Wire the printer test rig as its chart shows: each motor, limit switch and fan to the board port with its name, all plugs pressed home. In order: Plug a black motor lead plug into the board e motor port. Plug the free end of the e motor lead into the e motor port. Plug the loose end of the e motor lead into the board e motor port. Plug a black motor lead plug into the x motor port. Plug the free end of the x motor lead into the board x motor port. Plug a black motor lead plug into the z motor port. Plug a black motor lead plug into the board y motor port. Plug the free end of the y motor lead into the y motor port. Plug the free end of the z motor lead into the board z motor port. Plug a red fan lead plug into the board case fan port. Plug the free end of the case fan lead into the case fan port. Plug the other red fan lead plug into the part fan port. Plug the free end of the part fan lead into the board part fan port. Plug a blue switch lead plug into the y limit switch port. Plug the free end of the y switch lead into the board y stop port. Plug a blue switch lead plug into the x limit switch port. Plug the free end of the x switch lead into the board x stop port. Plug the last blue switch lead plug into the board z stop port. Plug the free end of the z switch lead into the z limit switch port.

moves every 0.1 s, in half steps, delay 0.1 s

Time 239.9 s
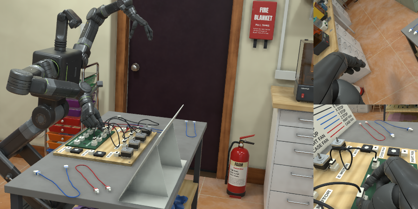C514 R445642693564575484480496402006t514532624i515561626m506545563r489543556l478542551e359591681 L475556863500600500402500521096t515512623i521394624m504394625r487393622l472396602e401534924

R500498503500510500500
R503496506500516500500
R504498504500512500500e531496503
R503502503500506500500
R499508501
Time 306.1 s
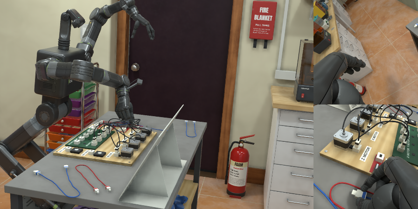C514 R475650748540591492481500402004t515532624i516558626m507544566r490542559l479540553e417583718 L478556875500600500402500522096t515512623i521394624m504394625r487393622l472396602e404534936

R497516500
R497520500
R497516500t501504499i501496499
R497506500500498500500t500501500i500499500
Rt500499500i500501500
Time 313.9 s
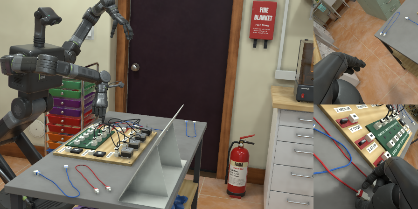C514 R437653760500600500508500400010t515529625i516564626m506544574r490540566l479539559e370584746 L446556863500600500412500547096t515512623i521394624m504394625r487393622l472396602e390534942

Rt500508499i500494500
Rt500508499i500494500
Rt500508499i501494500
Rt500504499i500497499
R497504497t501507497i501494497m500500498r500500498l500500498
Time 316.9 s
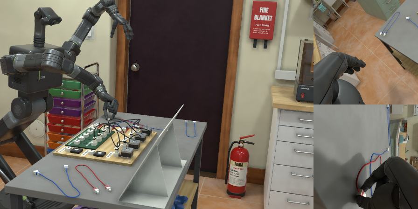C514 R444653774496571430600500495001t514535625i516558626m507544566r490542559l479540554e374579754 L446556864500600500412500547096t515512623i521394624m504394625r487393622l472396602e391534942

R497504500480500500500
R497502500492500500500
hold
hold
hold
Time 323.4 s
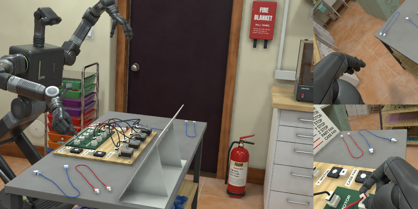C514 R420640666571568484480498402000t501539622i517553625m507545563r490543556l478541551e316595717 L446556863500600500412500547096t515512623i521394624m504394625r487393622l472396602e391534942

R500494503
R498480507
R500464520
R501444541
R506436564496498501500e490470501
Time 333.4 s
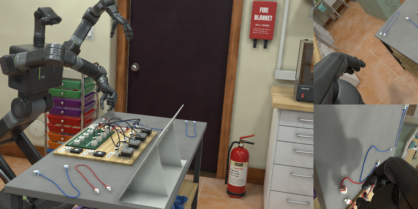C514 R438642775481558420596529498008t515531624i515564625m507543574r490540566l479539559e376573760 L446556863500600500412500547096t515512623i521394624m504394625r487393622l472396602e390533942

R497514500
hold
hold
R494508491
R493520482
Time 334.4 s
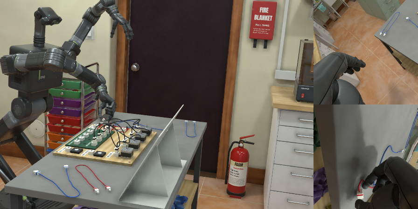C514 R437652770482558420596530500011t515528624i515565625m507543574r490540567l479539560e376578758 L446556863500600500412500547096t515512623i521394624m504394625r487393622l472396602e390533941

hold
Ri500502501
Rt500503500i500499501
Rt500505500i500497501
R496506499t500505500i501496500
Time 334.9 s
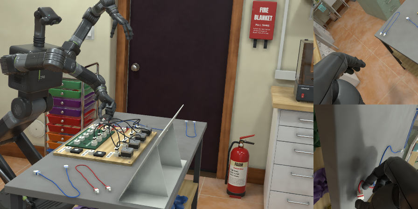C514 R438653770482558420596529500009t515529624i515564625m507543574r490540567l479539560e376579757 L446556864500600500412500547096t515512623i521394624m504394625r487393622l472396602e390533942

Rt500505500i501494500
Rt500504500i501493500
Rt500504500
Rt500499500i501493500
Rt500503499i501494498r500500499
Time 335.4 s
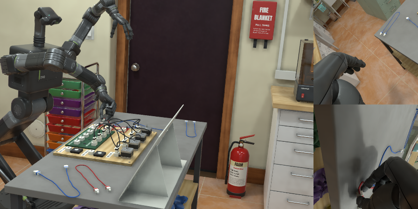C514 R438653770483558420596529500002t515534625i516559626m507543574r490540567l479539560e376579757 L446556864500600500412500547096t515512623i521394624m504394625r487393622l472396602e390533941

Rt501507498i502490497m500500497r500500497l500500498
Rl501500497
Rt501508498m500500497r500500497
Rm500500497r500500497l501500497
Rm500500497r500500497
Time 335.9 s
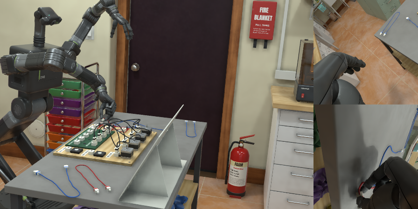C514 R438653770482558420596529500000t515534625i516556626m507543571r490540563l479539557e376579757 L446556864500600500412500547096t515512623i521394624m504394625r487393622l472396602e390533941

Rm500500497r500500497l500500498
hold
Rm500501498r500501498l500501499
R494502500t501507499i501494498r500501500
R496500501t500502499i500499499m500500502r500500502l500500501
R496500501500500508500t500498500i499504499m500498504l500500503
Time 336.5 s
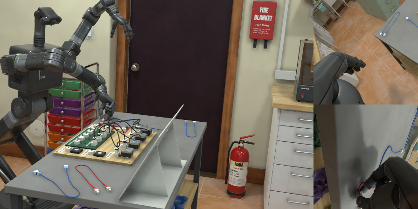C514 R437653770482558420596529500001t515535625i516556626m507544567r490541560l479540554e376579757 L446556864500600500412500547096t515512623i521394624m504394625r487393622l472396602e390533941

R496502501501500521500t500496499i499506499m500499505l500500503
R496502501502500525500t500496500i499506500m500499504r500500502l500500503
R496502501503500517500i499506500r500500502
Rt500499500m499501502l500500502
R496504501500500503500i499505500r500500502
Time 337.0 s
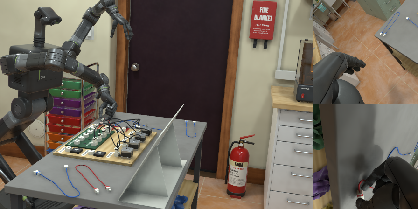C514 R437652770475555420591541499006t515531624i516561625m507543573r491540564l478539558e377579759 L446556864500600500412500547096t515512623i521394624m504394625r487393622l472396602e390533942

Rr500500502
Rt500505500i500500501
hold
Ri500499501
Rt500504500i500497500
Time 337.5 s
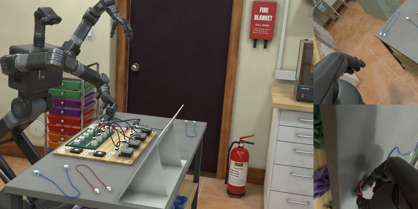C514 R437652770474554420591542499004t515534624i516561625m506544574r491540566l478540559e378579760 L446556864500600500412500547096t515512623i521394624m504394625r487393622l472396602e390533942

Rt500504500i500497500
Rt500504500i500496500
Rt501503499i501498499
Rt501507498i501494498m500500497r500500498l501500498
Ri501493498r500500497
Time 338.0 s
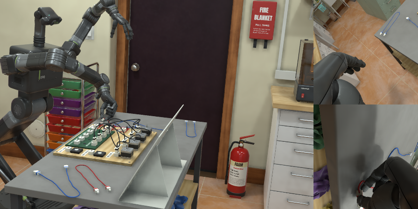C514 R437653770475555420591542499000t514536625i516559625m506544574r491540566l478540559e378579760 L446556864500600500412500547096t515512623i521394624m504394625r487393622l472396602e390533942

Ri501494499l501500497
Rt501507498m500500497r500500497
R494502500m500500497r500500497l500500498
Rl500500498
R496500501t501503499i500498499m500499500r499500501l501500500
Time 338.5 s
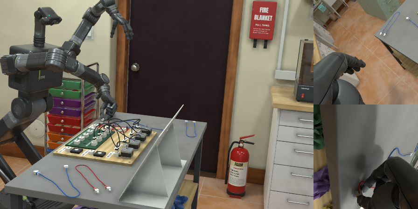C514 R437653770475555420591542499000t514537625i516558625m506544570r491540561l479540556e378579760 L446556864500600500412500547096t515512623i521394624m504394625r487393622l472396602e390533941

R496500501501500504500t501497500i500503500m500500502l500500502
R494500500501500518500t501494500i500505500r500500502l500500503
R494502500501502527500i499505500m500500502r500500502l500500503
R494502500501502521500t500496500i499505501m500500502r500500502l500500502
Ri499505501m500500502r500500502
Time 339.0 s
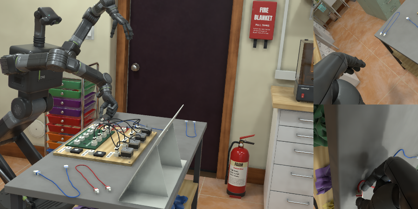C514 R437652770468551421586552499006t515531625i516560625m506544572r490540563l479540558e379580761 L446556864500600500412500547096t515512623i521394624m504394625r487393622l472396602e390533941

R494504500i499505501r500500502l500499501
Rt500505500i500499501m500499501
Rt500506500i500497501
Rt500506500i500496500
Rt500505500i501494500
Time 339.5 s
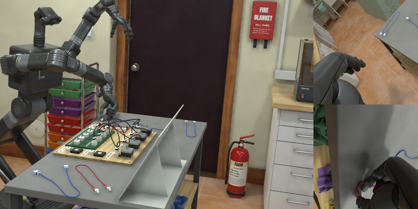C514 R437652770467551421585553499001t515535625i516558626m506543574r490540566l479539560e379580762 L446556863500600500412500547096t515512623i521394624m504394625r487393622l472396602e390533941

Rt500501500i500497500
Rt501506498i501494498m500500499r500501499l500501499
Rt501509497i501492497m500500497r500500497l501500497
Rt501508498i501494498
Rm500500497r500500497l501500497
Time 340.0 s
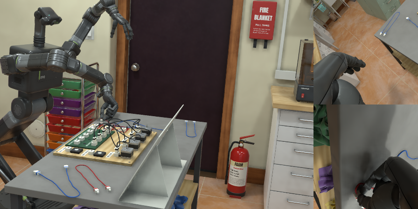C514 R436653770467551421584554499000t515539624i517551624m506543572r490540564l479539558e379580762 L446556863500600500412500547096t515512623i521394624m504394625r487393622l472396602e390533941

Rm500500497r500500497l500500498
Rm500500497l500501498
Ri501496499m500500497r500501498l500501498
R497498500t501505498i501495498
R497494500m500501498l500501499
R500484500499498499500m500501499r499501499
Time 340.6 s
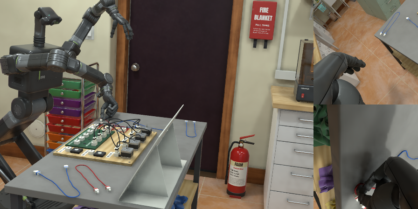C514 R436653770466551421584554499000t514541623i517550624m506543567r490541560l479540554e379580762 L446556863500600500412500547096t515512623i521394624m504394625r487393622l472396602e390533942

R501474501
R491450506499498479500t502505499i501495499
R474424511501500452500t502507498i501494498m500500499r500501499l500500499e462446458
R464404515502500451500t502508497i501492497m500500498r500501498e454434458
R462402518t502510497i501491496m500500497l500501498
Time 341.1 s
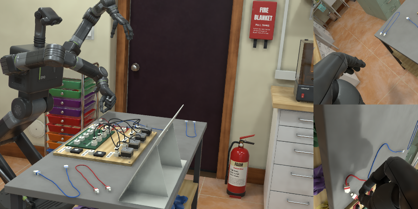C514 R434641772479556420593535500000t514541624i517550625m506544566r490542559l478541553e375573758 L446556864500600500412500547096t515512623i521394624m504394625r487393622l472396602e390534941

R464398523500500494500m500501498r500501498
R463406528m500501498
R461404529l500500499
R459406526r500501499
R463418522
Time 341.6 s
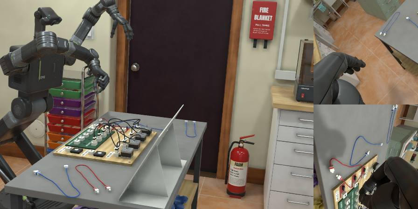C514 R427620778483558420595530501000t513541624i517550625m506545563r490543557l478542552e367558756 L446556864500600500412500547096t515512623i521394624m504394625r487393622l472396602e391534942

R471436517
R483464508
R491484503
R497496500
hold
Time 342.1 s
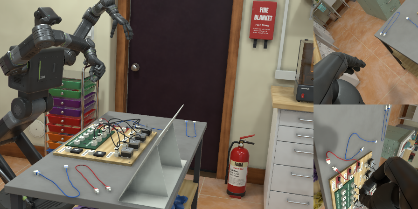C514 R421606782482558420595530500000t513541624i517550625m506545563r490543556l478542551e363551757 L446556864500600500412500547096t515512623i521394624m504394625r487393622l472396602e391533941

hold
B500498500
B502489501
B505478502
B506472502
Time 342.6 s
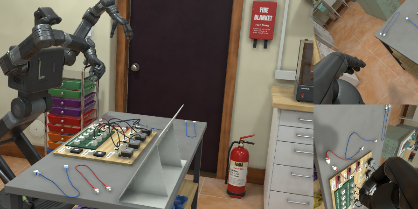C514 R420606781482557420595530500000t513541624i517550625m506545563r490543556l478542551e362551756 L445556863500600499412500547096t515512623i521394624m504394625r487393622l472396602e390533940

R497500486501500499500 B505479501
hold
hold
hold
hold
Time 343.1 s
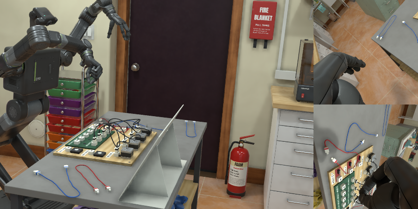C514 R419606773483558420595530501000t513541624i517550625m506545563r490543556l478542551e361551748 L443556854500600500412500547096t515512623i521394624m504394625r487393622l472396602e387534932

hold
R493500487
hold
hold
hold
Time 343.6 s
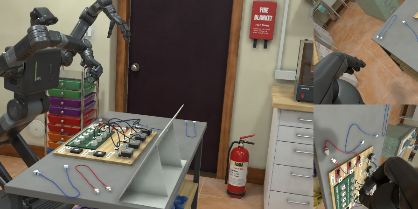C514 R418606772483558420595530501000t513541624i517550625m506545563r490543556l478542551e360551748 L443556854500600500412500547096t515512623i521394624m504394625r487393622l472396602e387533932

hold
R506518500500500497500
R516544499499502493500t503505498i501496498m500500502r500499501l501500501
R531578500497504480500t502495500i499507500m500500504r500497506l501498503
R542598504496506462500t502487501i498514501m500497508r500498506l501498504
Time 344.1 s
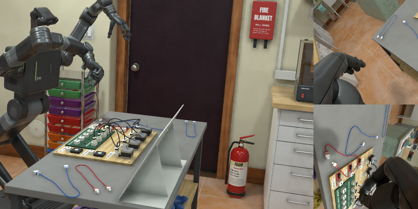C514 R420610773483558420596528500000t513541624i517551625m506545563r490543556l478542551e363553749 L443556855500600500412500547096t515512623i521394624m504394625r487393622l472396602e387533932

R544608505495508449500t502487501i498514501m500499506l501498507
R541602505497508442500r500500502
R530590502500508442500m500500502r500500502
R517576500502508448500i500502500m500500502r500500502l500500502
R508556500502506467500m500500502r500500502
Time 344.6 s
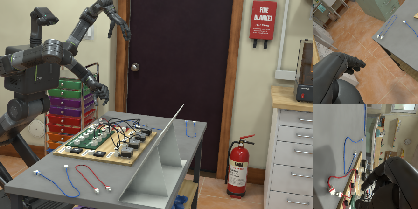C514 R432637774504559419598483492012t515528624i515565625m506544571r490541563l479539559e374568755 L443556855500600500412500547096t515512623i521394624m504394625r487393622l472396602e387533932

R503538500500502486500m500500502r500500502
R499518499
Rr500499501
Rm500500501r500499501
hold
hold
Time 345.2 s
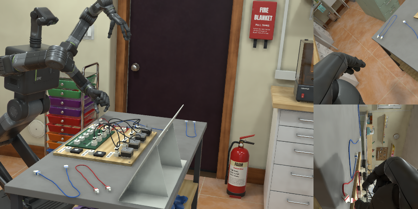C514 R433644774508558419596473490013t515527624i515566625m506544574r490540566l479539560e378575758 L443556855500600500412500547096t515512623i521394624m504394625r487393622l472396602e387533932

R499510490
R500522480
R499534473
R499534473e499526484
R499530482
R499520490500500500500
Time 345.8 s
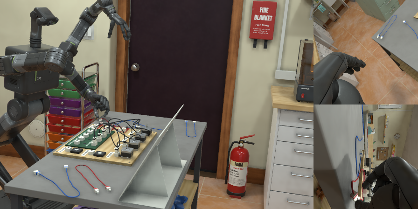C514 R433650770508558419596473490013t515527624i515566625m506544574r490540566l479539560e378579755 L443556855500600500412500547096t515512623i521394624m504394625r487393622l472396602e387533932

R499510499
hold
hold
Rt504502501i500497500
Rt503504500i500495500
Ri500495500
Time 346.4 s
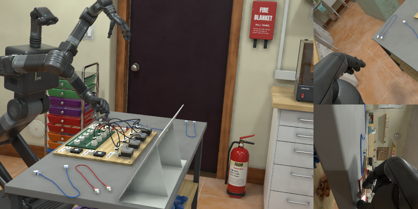C514 R433653769508558419596473490011t512529624i515566625m506544574r490540566l479539560e378581755 L443556855500600500412500547096t515512623i521394624m504394625r487393622l472396602e387533932

Rt503505500i500495500
Rt503504500i501495500
Rt503504500i501495500
Rt503504500
Rt503503499i500496498m500500499
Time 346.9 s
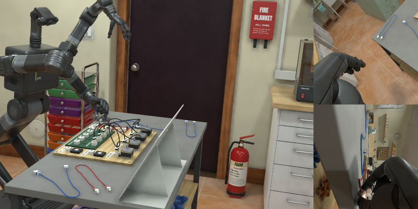C514 R433653769508558419596473490003t512534624i516559626m506544574r490540566l479539560e378581755 L443556855500600500412500547096t515512623i521394624m504394625r487393622l472396602e387533932

Rt503505499i501493498m500500497r500500497l500500498
Rl501500497
Rt503506498i501493498m500500497r500500497
Rt503506499m500500497r500500497l501500497
Rm500500497r500500497
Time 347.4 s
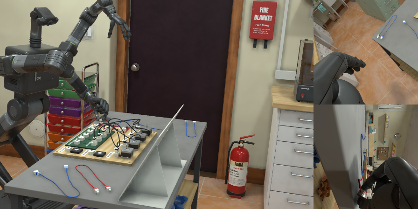C514 R434653769508558419596473490002t513535624i516558626m506544571r490540563l479539557e378581755 L443556855500600500412500547096t515512623i521394624m504394625r487393622l472396602e387533932

hold
Rt503510497i502490497m500500497r500501498l500501498
R496498499t503511497i502488496m500500497r500501498
R496492499i502487496m500500497r500501497l500501498
R496484499t503511497m500500497l500501498
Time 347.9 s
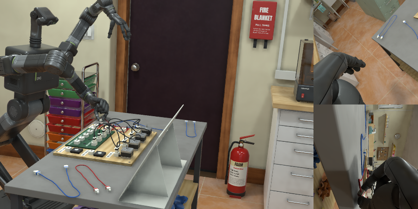C514 R433653769508558419596473490001t513536624i516558626m507544567r490540560l479540554e378581755 L443556855500600500412500547096t515512623i521394624m504394625r487393622l472396602e387533932

R499466499t502508498i501491497m500500497
R499446499t502506498i501495498m500501499r499501499l500501499
R497438500500500500500m500500501r499501500
R497446500r500501501l500500501
R499466499m500499502
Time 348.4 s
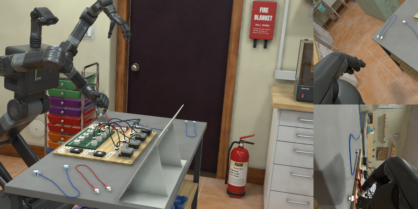C514 R433646769508558419596473490002t514534624i516558626m507545564r490541557l478541552e376574754 L443556855500600500412500547096t515512623i521394624m504394625r487393622l472396602e387533932

R499484499
hold
hold
Rt501505499r500500501l501499501
R499496499500500500500
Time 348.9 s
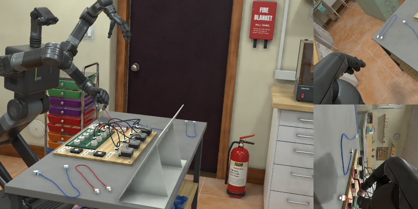C514 R433640769508558419596473490001t514535624i516558626m507544566r490542558l478541553e375572753 L443556855500600500412500547096t515512623i521394624m504394625r487393622l472396602e387533932

R499484493
R500468483501500499500
R498450460504502490500
R495440438510506482500
R489442422519512468500e442482426
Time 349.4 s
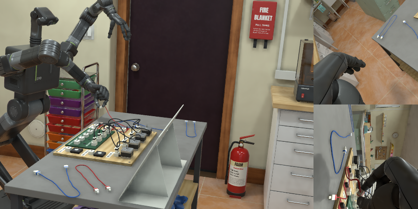C514 R434633764510559420595470489002t514534624i516558625m507544566r490542559l479540554e372568750 L443556855500600500412500547096t515512623i521394624m504394625r487393622l472396602e387533932

R484452418528514457500t500506498
R483466416533518451500t500507498i501494498
R483472419538518450500t500506498
R483480422540520450500
R483484422545522451500
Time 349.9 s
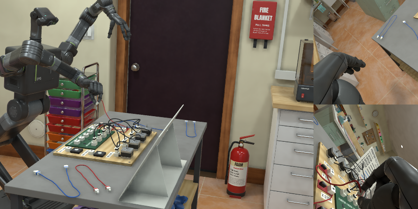C514 R431624744525573436574443465001t513535624i516558625m507544566r490542559l479540554e356567731 L443556855500600500412500547096t515512623i521394624m504394625r487393622l472396602e387534932

R481488423546522455500
R481488423549522458500
R481492423552524461500
R481494423554524464500
R481498420554524470500
